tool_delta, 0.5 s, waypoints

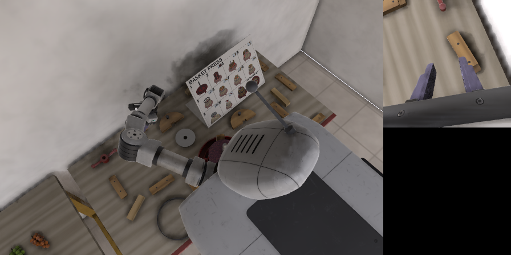R -342 1290 649, -46 85 -25, -48 0 88, 39. Base. Camera 2147, -7 90 44, 100 8 0

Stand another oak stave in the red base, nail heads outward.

R482543574523527471500 B500500500
